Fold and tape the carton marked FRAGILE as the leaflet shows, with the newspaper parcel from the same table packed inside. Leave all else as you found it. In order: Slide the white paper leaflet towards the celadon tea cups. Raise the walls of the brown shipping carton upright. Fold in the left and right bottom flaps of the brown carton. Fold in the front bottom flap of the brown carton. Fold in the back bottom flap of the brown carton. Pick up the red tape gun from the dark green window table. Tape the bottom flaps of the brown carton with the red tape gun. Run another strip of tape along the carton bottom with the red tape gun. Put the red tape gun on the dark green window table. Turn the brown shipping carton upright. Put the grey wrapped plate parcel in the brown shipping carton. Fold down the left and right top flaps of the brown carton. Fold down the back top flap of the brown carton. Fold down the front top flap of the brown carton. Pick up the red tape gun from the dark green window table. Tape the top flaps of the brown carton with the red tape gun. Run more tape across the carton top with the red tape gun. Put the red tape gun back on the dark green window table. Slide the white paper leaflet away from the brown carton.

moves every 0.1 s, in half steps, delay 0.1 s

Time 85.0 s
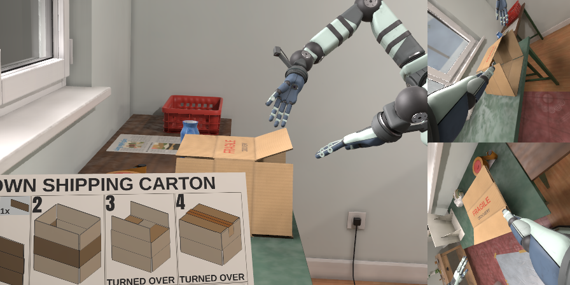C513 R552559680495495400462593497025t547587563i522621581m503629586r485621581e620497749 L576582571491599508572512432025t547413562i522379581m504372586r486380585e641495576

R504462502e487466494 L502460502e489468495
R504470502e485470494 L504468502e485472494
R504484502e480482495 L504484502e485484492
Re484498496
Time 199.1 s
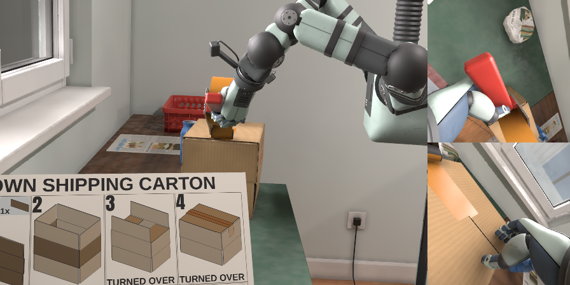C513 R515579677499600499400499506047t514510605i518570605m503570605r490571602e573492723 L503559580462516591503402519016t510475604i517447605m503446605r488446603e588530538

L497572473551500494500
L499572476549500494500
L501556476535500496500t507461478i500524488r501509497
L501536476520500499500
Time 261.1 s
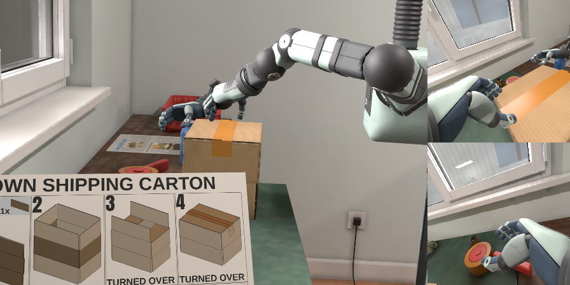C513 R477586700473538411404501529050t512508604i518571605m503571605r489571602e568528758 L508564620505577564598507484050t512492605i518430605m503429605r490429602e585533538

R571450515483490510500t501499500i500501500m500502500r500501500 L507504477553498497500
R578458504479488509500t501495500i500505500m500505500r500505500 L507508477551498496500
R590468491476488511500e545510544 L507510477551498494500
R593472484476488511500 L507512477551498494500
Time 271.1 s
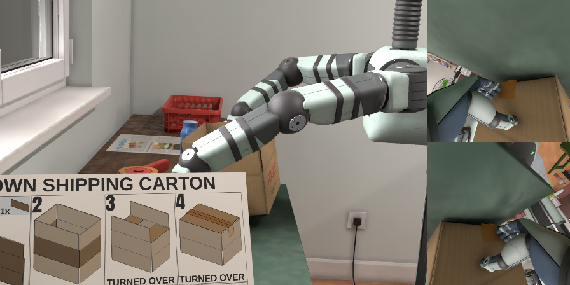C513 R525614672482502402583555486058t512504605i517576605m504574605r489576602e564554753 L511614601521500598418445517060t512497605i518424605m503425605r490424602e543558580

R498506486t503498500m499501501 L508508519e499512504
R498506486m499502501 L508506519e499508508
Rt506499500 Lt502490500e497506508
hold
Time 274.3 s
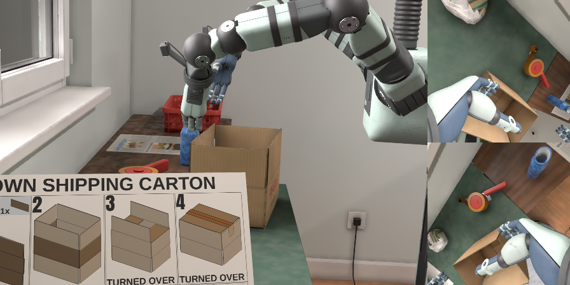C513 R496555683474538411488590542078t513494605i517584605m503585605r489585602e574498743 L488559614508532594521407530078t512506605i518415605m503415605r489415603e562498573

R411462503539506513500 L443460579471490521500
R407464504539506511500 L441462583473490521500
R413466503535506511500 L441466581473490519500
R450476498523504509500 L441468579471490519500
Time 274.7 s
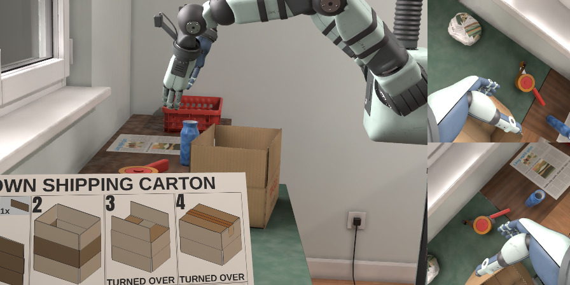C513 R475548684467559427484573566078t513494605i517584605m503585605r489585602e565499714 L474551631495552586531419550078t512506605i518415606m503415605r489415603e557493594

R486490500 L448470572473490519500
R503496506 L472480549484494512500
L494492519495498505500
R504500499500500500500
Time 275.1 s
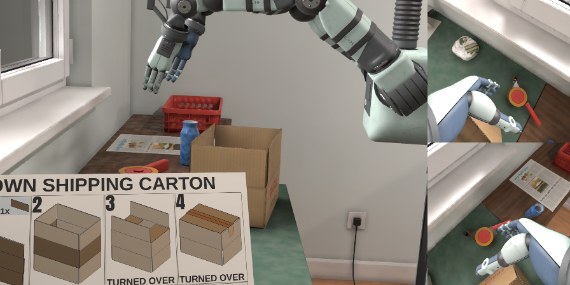C513 R471545685464563431482568571078t513494605i517584605m503585605r489585602e564501710 L464546643485563576536432564078t512506605i518415606m503415605r489415603e555494609

hold
hold
hold
hold
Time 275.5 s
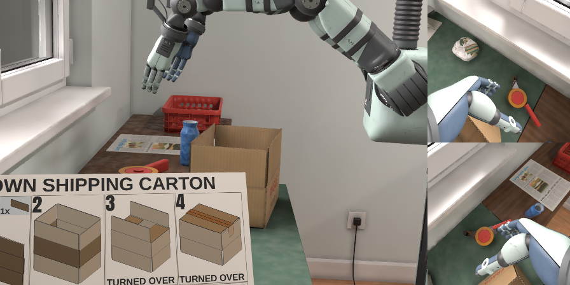C513 R470546684465564431483568572078t513494605i517584605m503585605r489585602e564501710 L464546642485563576536432563078t512506605i518415606m503415605r489415603e555494608

R505500505 L504500502
R507502505 L504500502
L504500502
hold
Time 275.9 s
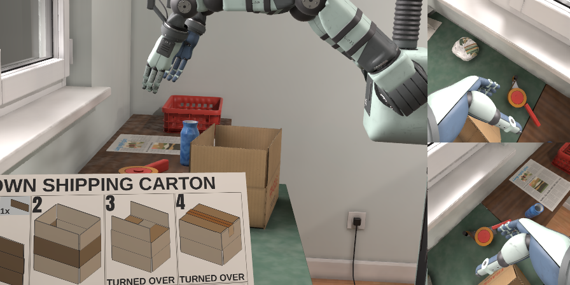C513 R471546684465563431483568572078t513494605i517584605m503585605r489585602e565500711 L464546643485563576536432563078t512506605i518415606m503415605r489415603e555494608

hold
hold
B500501500
R504500502 B502506501
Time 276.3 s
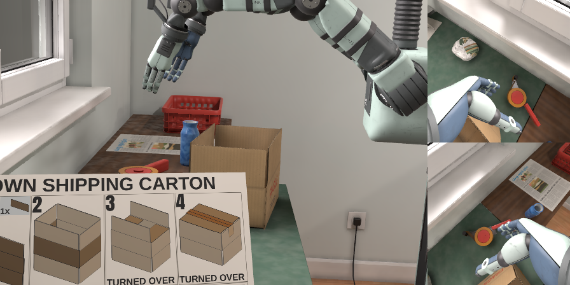C513 R471546684465563431483568571078t513494605i517584605m503585605r489585602e564500711 L464546643485563576536432563078t512506605i518415606m503415605r489415603e555494608

B504515502
B506524502
B508532503
B510540504
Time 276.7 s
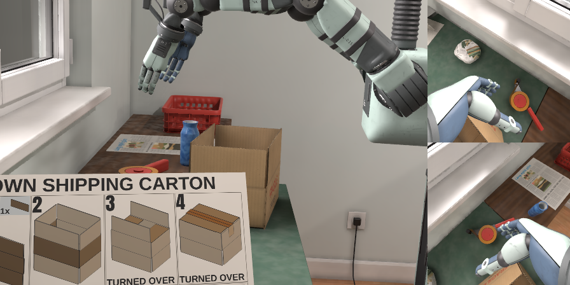C513 R467546674465563431482568571078t513494605i517584605m503585605r489585602e560501701 L461546632484563576536432564078t512506605i518415606m503415605r489415603e551494598

B511546504
B513551505
B514556506
B515560506
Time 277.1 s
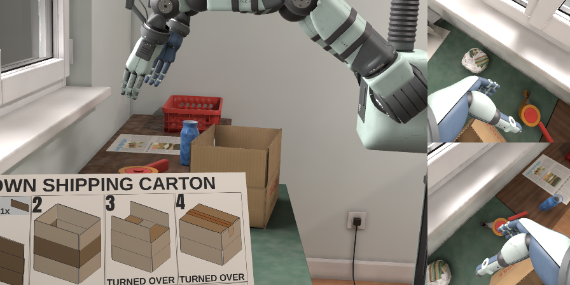C513 R458546651466563430481568571078t513494605i517584605m503585605r489585602e551500679 L453546609483563576535432564078t512506605i518415606m503415605r489415603e544494576

B516562506
B516564506
B516564506
B516562506
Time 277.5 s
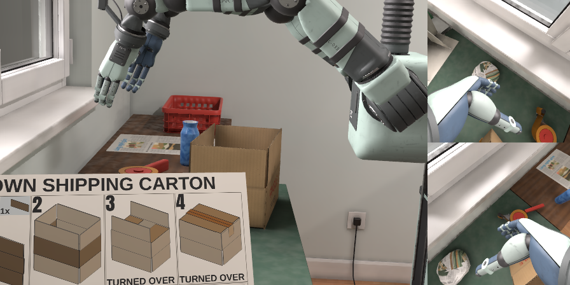C513 R447546621467563430480568571078t513494605i517584605m503585605r489585602e540500650 L442547579482563576534432565078t512506605i518415606m503415605r489415603e535494547

B515560507
B514556506
B512551505
B511545504
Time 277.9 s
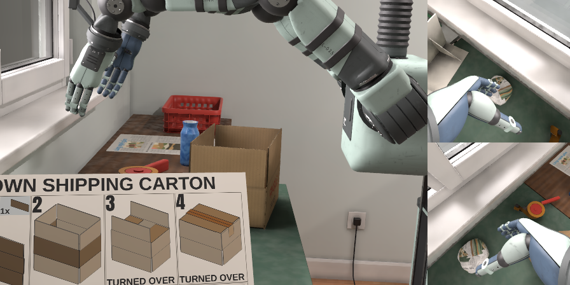C513 R438546591469564429478568570078t513494605i517584605m503585605r489585602e531500625 L434546549480563575532432565078t512506605i518415606m503415605r489415603e528494522

B510538504
B508531503
B506523502
B504514501
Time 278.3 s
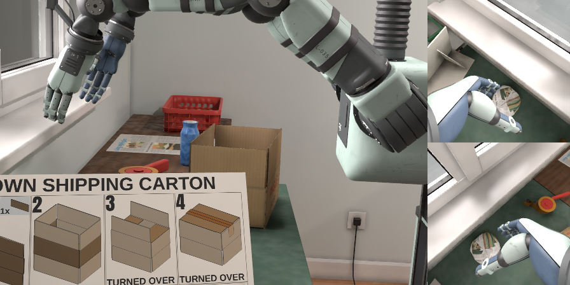C513 R434546578469564429478568570078t513494605i517584605m503585605r489585602e526500611 L430546536480563575532431565078t512506605i518415606m503415605r489415603e523494507

B501506501
hold
hold
hold
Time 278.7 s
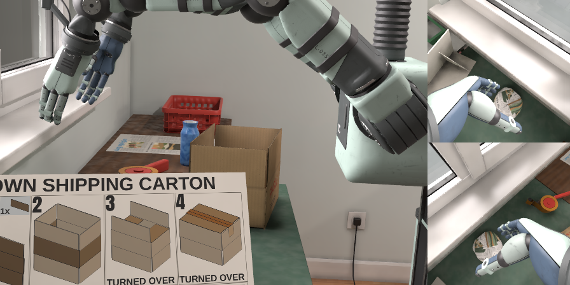C513 R434546577469563429478568570078t513494605i517584605m503585605r489585602e526500609 L431546535480563575532432566078t512506605i518415606m503415605r489415603e523494506

hold
hold
hold
hold
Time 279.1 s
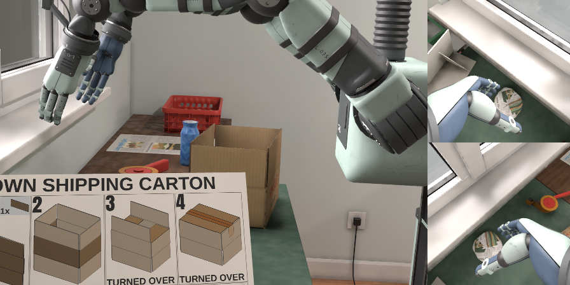C513 R434546577469563429478568570078t513494605i517584605m503585605r489585602e526500609 L430546534480563575532432566078t512506605i518415606m503415605r489415603e523494506

hold
R504504502 L504502501
R504516501e495524495 L502516500e494522503
R504532501e495540495 L502532500e494540503
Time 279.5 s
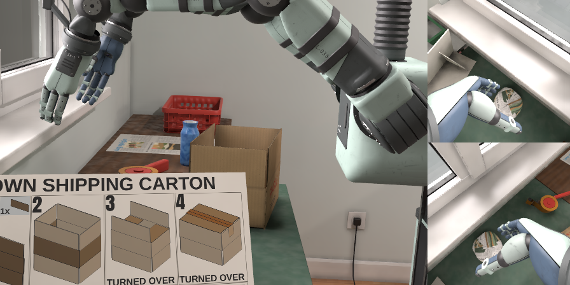C513 R434547577469563429478568570078t513494605i517584605m503585605r489585602e525502609 L430548535479563575532432566078t512506605i518415606m503415605r489415603e523495505

R502544500e496548498 L502544500e494550501
R502552500e496548499 L502550502e494550501
R504546501e496548499 L504546502e494548501
R506538503e496548498 L506540501e496546501
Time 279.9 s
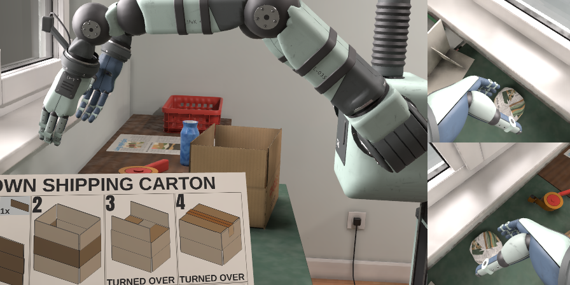C513 R434558577469563429478568570078t513494605i517584605m503585605r489585602e525511609 L430558535480563575532432566078t512506605i518415606m503415605r489415603e523505505

R506538503e496548498 L504538501e496548501
R504540501e497548496 L504540501e494548503
R502532500e497548494 L502532500e496546503
R504518502e497538492 L502518500e495536505
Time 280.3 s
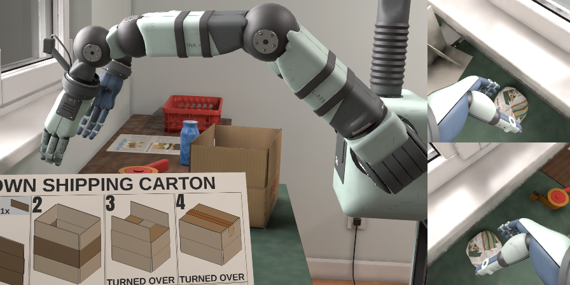C513 R434566577469563429478568570078t513494605i517584605m503585605r489585602e525520609 L430567535480563575532432566078t512506605i518415606m503415605r489415603e523514505

Re497520494
R504498501
hold
hold
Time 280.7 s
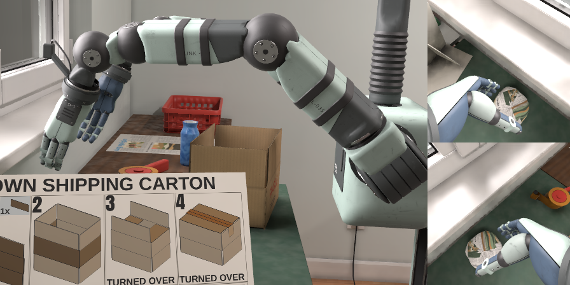C513 R434567577469563429478568570078t513494605i517584605m503585605r489585602e526522609 L430567535480563575532432566078t512506605i518415606m503415605r489415603e523515506

R502506500500500498500 L502506500500500498500
R500530498499500492500 L500534500499500492500
R496558498498500486500 L496564499498500486500
R492576499498500482500 L494578501498500482500
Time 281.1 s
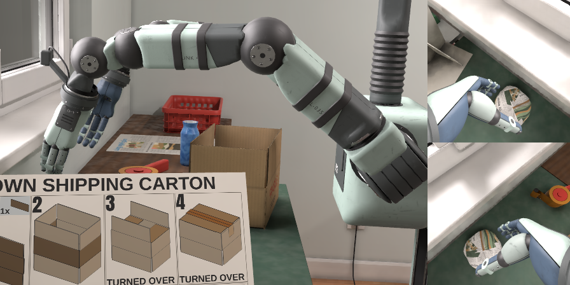C513 R433573576473565429482569570078t513494605i517584605m503585605r489585602e523526607 L430575534483564575528430566078t512506605i518415606m503415605r489415603e520519507

R492580499498500482500 L496578501498500482500
R494580499498498484500 L498578498498500482500
R498580500500498484500 L501578496498500484500
R503578494499500490500 L503578504499500490500
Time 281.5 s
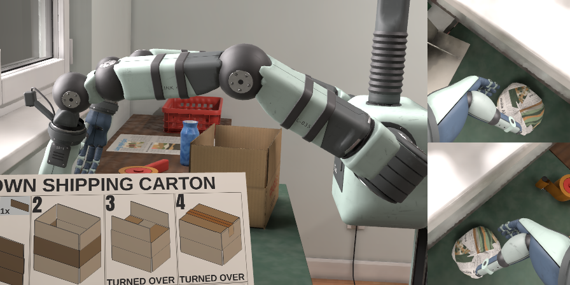C513 R431591576483567428491572569078t513494605i517584605m503585605r489585602e516541603 L429592534493567574518428567078t512506605i518415606m503415605r489415603e512531509

R507574491 L503576510
R507570493 L503570510
R507568495 L505564509
R504542499 L503540504
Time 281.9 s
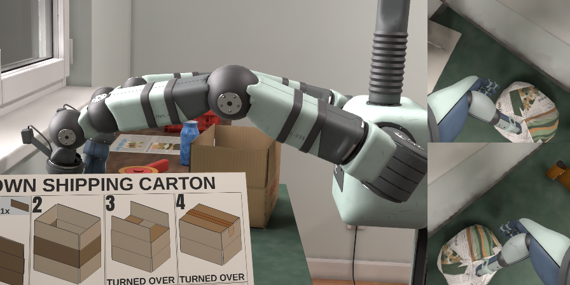C513 R432607574484567428492572569078t513494605i517584605m503585605r489585602e514548603 L429608536494567574517428567078t512506605i518415606m503415605r489415603e509538509

hold
R504498501
R506498501
hold
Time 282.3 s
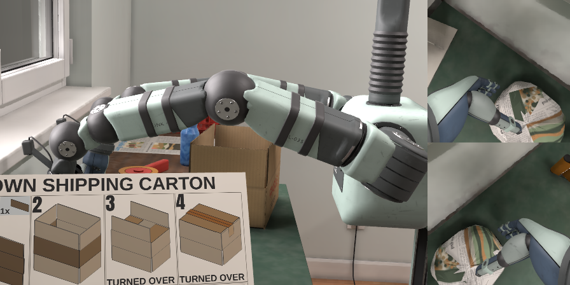C513 R431609574483567428492572569078t513494605i517584605m503585605r489585602e514549603 L429610536494567574517428567078t512506605i518415606m503415605r489415603e509539509

L502500500
R504498501 L502500498
R504498499 L502500496
R506498499 L502498496
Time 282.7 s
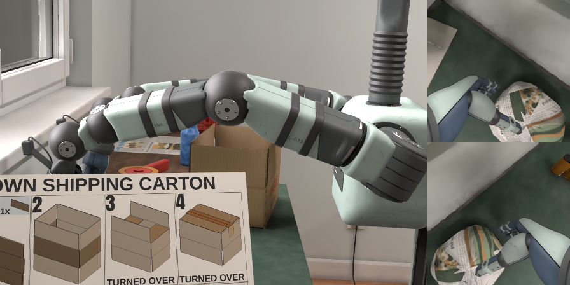C513 R431609573483567428492572569078t513494605i517584605m503585605r489585602e514549603 L429610536494567574517428567078t512506605i518415606m503415605r489415603e509539509

hold
hold
R504502501 L504502502
R504516497 L505514507
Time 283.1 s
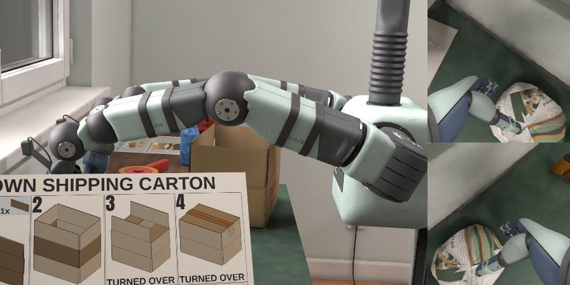C513 R431609573483567428492572569078t513494605i517584605m503585605r489585602e514549603 L429610535494567574517428567078t512506605i518415606m503415605r489415603e509539509

R503530494502500500500 L506526513
R502530496 L507526511
R504522497 L505520505
R506516497 L506516503
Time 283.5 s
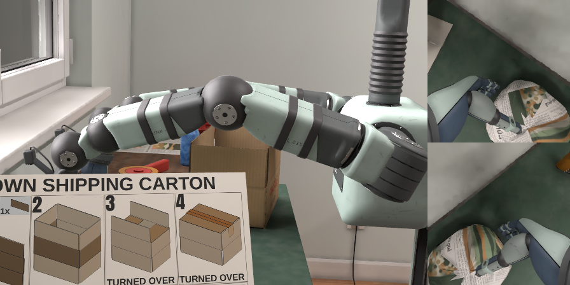C513 R431615572484568428492571569078t513494605i517584605m503585605r489585602e513553601 L429616537494567574517428567078t512506605i518415606m503415605r489415603e508541510

R508516497 L506514503
R507512495 L503508508
R505504491 L502502512
R504498488 L504498515
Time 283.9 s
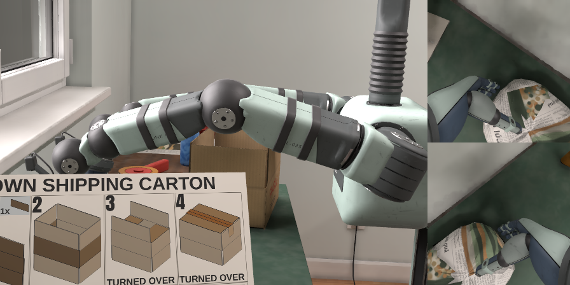C513 R431618570483568428492571569078t513494605i517584605m503585605r489585602e513555600 L429618539494567574517428567078t512506605i518415606m503415605r489415603e507543510

R504498486 L506498515
R504498486 L506498515
R504498486 L504498515
R504498484 L504496515
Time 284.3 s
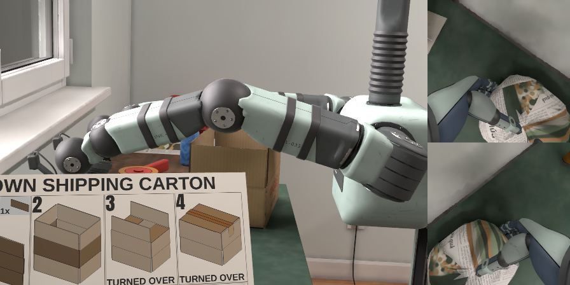C513 R431618568483568429492571570080t513494605i517587605m503587605r489585602e514558597 L430618542493567574517428567080t512506605i518414605m503414605r489415603e507543512

R506498483498500500500m500497501 L504496517
Ri500496501m500496501r500499500 L504496515i500504501m500503501
R509494493i500493502m500494501 L505494511i500506502m501505501
R509486495i500492502m500493501 L507486509i500508502m501506501r500501500
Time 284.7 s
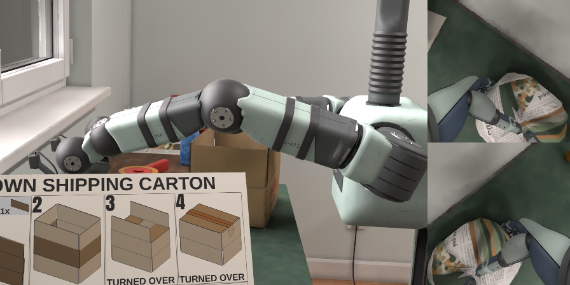C513 R431618566483568429493571570081t513494605i518590604m503589605r489587602e514560596 L430618543493568573516428568081t512506605i518410604m503411605r489413602e507543513

R509478495i500491503m500492501 L507476509i500510502m501507501r500502500
R509472495i500490503r500497500e502486502 L507472509i499511503m500508501
R509472493i500490503m501492501e502486502 L507472509i499511503m500508501r500502500
R508474497i500490502m501492500r501497501e500492502 L505472509m500507501
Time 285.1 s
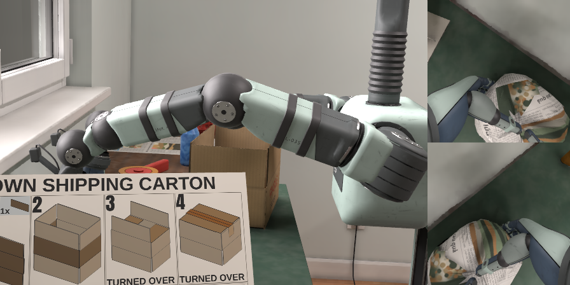C513 R431614565483568429493571570078t513494605i518585606m503585605r489586601e514556596 L430614543493568573516428568079t512506605i517415605m504415605r489414602e508539513

R508476499r501497501e500494502 L503472508i500508502
R506474499 L503474508m500505500r501503500
R506474499i500497500 L505476509i500506501
R508482497r500496501 L505482509m500504500
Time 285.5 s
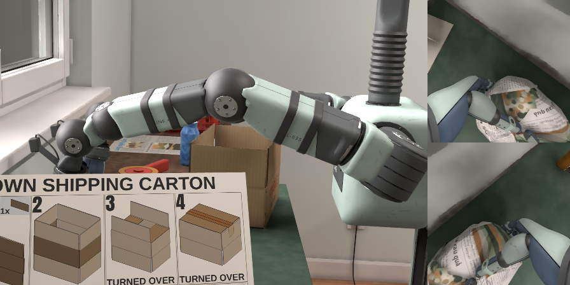C513 R430610566483568429493571570077t512493604i518581606m504583605r490586602e514554597 L430609543493567574516428567076t512506605i517418606m504417605r490415602e509538513

R508490497t501502500i499499500 Li500504501m500503500
Rm500496500
Ri499500501m500496501 Li500503501m500502500
Ri500500501m500496501
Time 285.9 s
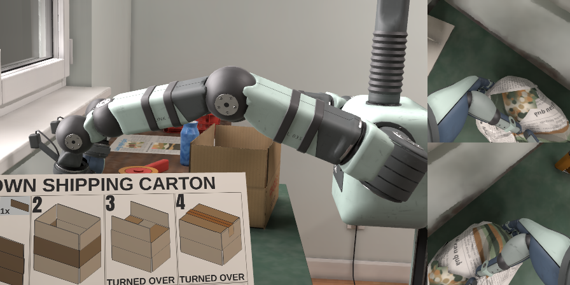C513 R430609566483568428493572569078t512493604i517583606m504584605r489586602e514554597 L430609543493567574516428567077t512506605i517417606m504417605r490415602e509537513

R508498497t501502501 L505498507i500503500r500501501
R508508497r501495501 L505508507
R508518497m500496500 L505520507m499502500r500502501
R508524497i499497500m500497500 L503526506
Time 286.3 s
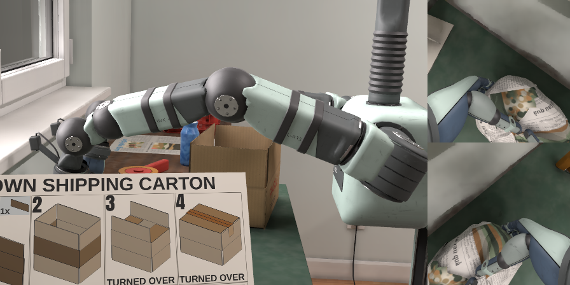C513 R431611566483568428493571570078t513494604i518585606m504584606r490585602e514555597 L430611543493567574517428567077t512506605i517417605m503416605r490414602e509539513

R508526499 L503526506i500502501
R510526499t500502501i499497500 L505526509
R510524501i500498499m500498500 L505522507
R507514505m500499500r500498500 L504514501r500503500
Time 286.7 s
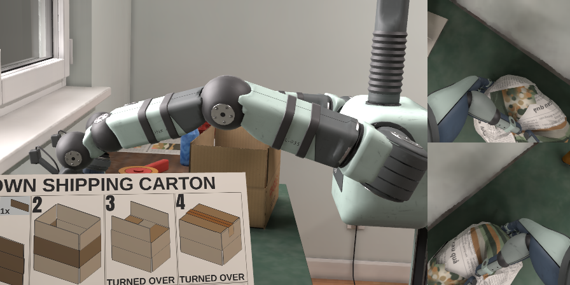C513 R431618566483568428492572569076t513495605i517584606m503582605r490582603e514557598 L430617544494567574517428567078t512506605i518414605m503416605r490416603e508542513

R506502513t500501500m499500500r500500499 L503502492m501502501r500501500
R506496517t500499500i500499499r500501499 L502494484m501500501r500499500
R506496517i500500499m500501500r500502500 L502494482m501499500r500498500
R507498511i501500500
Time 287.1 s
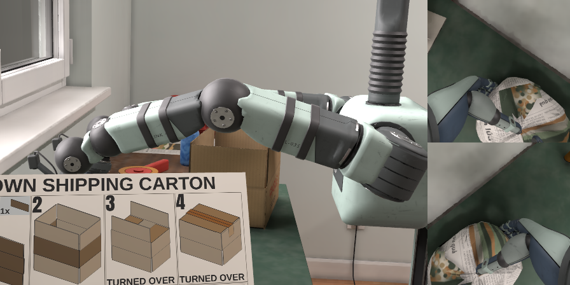C513 R431618569483567428492572569077t513495605i517583604m503584605r490583602e513556599 L430618541494567574517428567077t512506605i517418606m504416606r490416603e507542511

Ri500500501r500502500 L504498497i500499500
Ri500501501 Li500497500m500499500
Ri500501501
hold
Rm501500500
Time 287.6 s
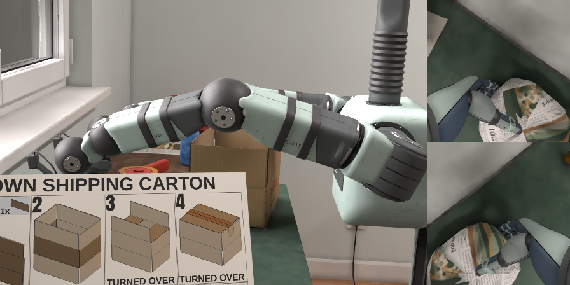C513 R431618569483567428492572569077t513494605i518585605m503584605r490585602e513556600 L430618540494567574517428567078t512506605i518416606m504416605r490415602e507542511

hold
R508498501 L504496501
hold
R506496503m499500500
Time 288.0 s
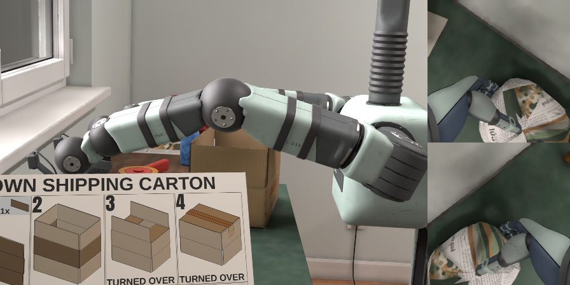C513 R431618569483568428492572569078t513494605i518585605m504585605r490585602e513555600 L430617540494567574517428567078t512506605i517417606m504415606r490415602e508542511

L504498501
hold
R510498503500506500500 L510498499500494502500
R520498505500518500500 L520498499498482502500
R524496499500520500500t500502500i500497500m500497500r500496500 L522498503498480500500t500497500i500499499m500503500r500502500
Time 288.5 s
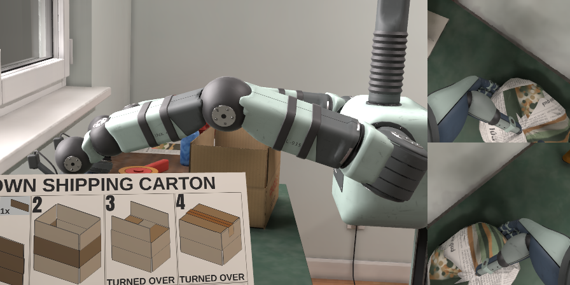C513 R432618569481568429495572569078t513494605i518585605m503585605r490585602e514551601 L431618540491567574515428568078t512506605i517417606m504415606r490415602e509539510

R517498492t500504501m500499500 L515498508500490500500t500496500i500501499m500504500r500503500
R505502489t500519502i499490502m500494500r500495500 L506500513i500500499
R504504484t500511502i499494502m500496501 L502502514t500497501i500498500m500501500r500503500
R506504485t500502500i500496501m500497500r500499500 L502504516t500495501i500499500
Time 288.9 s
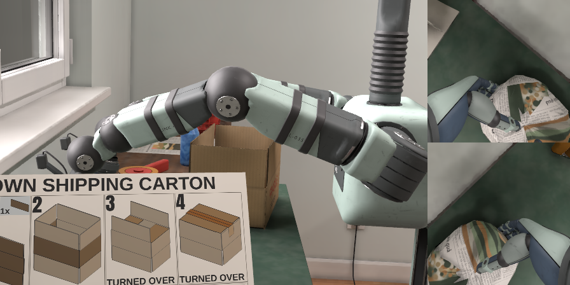C513 R433618569475568431500571570066t513505607i518583606m503584605r490582602e514550601 L433618541485568572510428569072t512502605i518417606m504417605r490418602e509537511

R506504487t500497499r500498500
R505504491t499499500i499493501 L503506510r500501500
R505502495t499503500 L501506508
R504496497t500506500i499492501 L501496504t500498500i500504501m500504500
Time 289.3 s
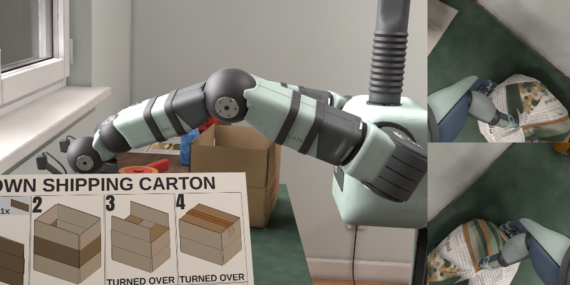C513 R434619568476568431500571570068t513503606i518584605m503583605r490581602e514550600 L433619542485568572510429569070t512498606i518414605m504416605r490418602e509539511

R504484497t500508500m500498500 L506484503t500497500i500505501m500504500
R504474497t500509500i500491501m501497500r500498501 L506474503t500495500
R506470497t500510500i500490501m501496500 L503466504t500494500i500507501m500505500r500502500
R506470499t500511500i499489501m501495500 L503466504t500493500i500508502m500506500
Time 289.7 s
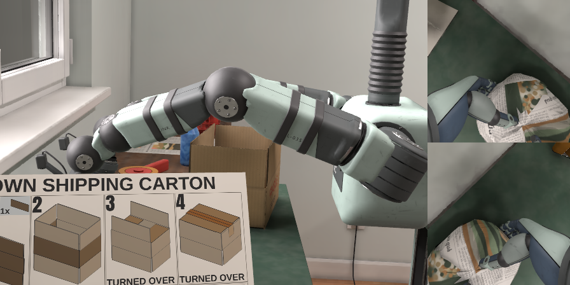C513 R433616568476568431500572570066t513505606i518583605m503583605r490581602e515548601 L433616542485568572510428569067t513495606i518415605m503417605r490419602e510536511

R504472499t500512500i499488502 L503468504t500493500i500509502m500507500
R504478499t500514500i499487502m500494501 L501474504t500492500i500510502m500508500r500503500
R504488497t500515499m500494500 Lt500491500i499511502
Rt500516499i499486501 Lt500489499m500508500r500503500
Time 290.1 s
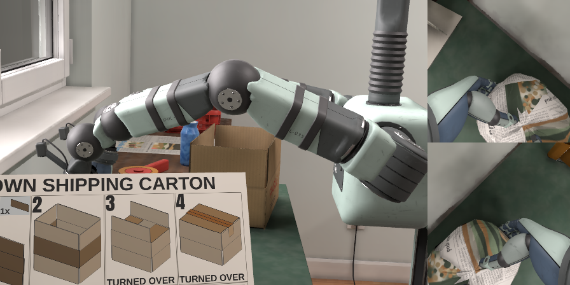C513 R433612568476567430500572570065t514505606i518583605m503582605r490581602e515546601 L433611542485567572509428569064t513494606i518416606m503418605r489420602e510534511

Rt499517499i499485501 Lt500488499i500511501r500503500
R506496497t499518499i500484501m500493500 Lt500487499i500512502r500504500
R510486497t499520499 L507484505t499486499i500513502m501509500
R514466498 L513466506t499485499r501504501
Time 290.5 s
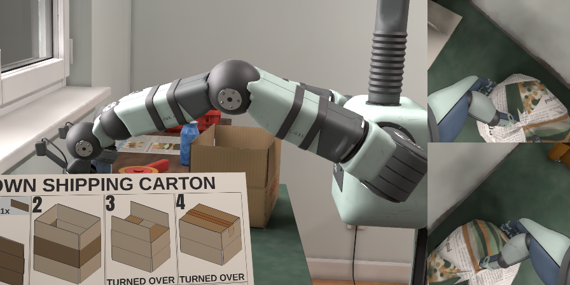C513 R433612568476567430500572569064t513505606i518583605m503582605r490581602e515546601 L433611542486567573509428569063t513493605i518416606m503418605r489421602e511534510

R519454496t500522498i499483501m501492500r501498500 L517454506t499483499i500514502
R521452495t500523498i499482501 L517452506t500482499m500509500
R519452492 L517454508t500481499i500515502m500510500
R517452492t500525497i499480501m500491500r500497500 L517454506t500480498i499516502r500503500
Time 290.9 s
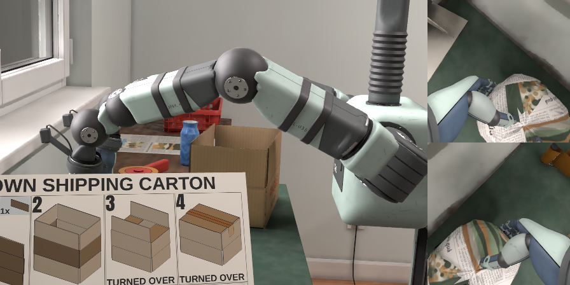C513 R436603568476567430500572569064t513506606i518583605m503582605r490581602e517538602 L436603542485567573510428569063t513493605i518417606m503419605r490421602e514527509

R519452492 L519454506t500479498
R521452495t500527497i499478501m500490500r500496500 L519454506t499477498i499517502m501511500r500504500
R529452494t500528496i499477501m501489500r500495500 L528454506t499476497i500518502
R540450489 L540452503
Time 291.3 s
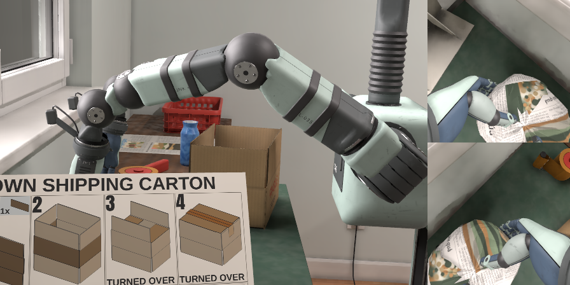C513 R439594567476567430500572569063t513507606i518583605m503582605r490580602e521530604 L439594541485567573510428568062t513493606i517417606m503419605r489421602e519521507

R550448486t500530495i500476501 L550448500t499474496i500519501m501512499r500505500
R554446487 L553448497t499473495i499520501e539456495
R554448487t500532495i499474501m501488500r501494500 L549448494t499472495i499521501m501513499
R552452488t501533494 L547450494t500470495r501505500
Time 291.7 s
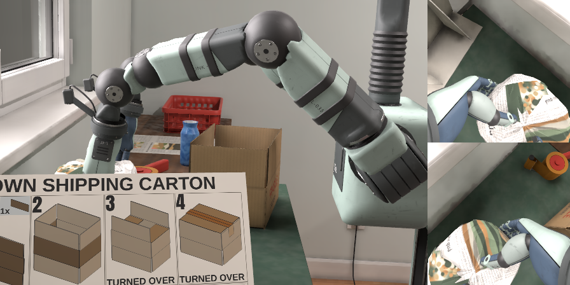C513 R449584566476567430500572569062t513507606i518583605m503582605r489580602e527519609 L449584539485566573510427568062t513493605i517418606m503419605r489421602e528511503

R548454488t500534493i499473500m501487499 L547452494
R548454486502498500500t500536493r500494500 L547452494t500468494i500522501r501506500
R552456486t500537492i499473500 L551454494t500467493m501513499
R560462486t500538491i499472499r501494500 L559460493t501465493i500523501
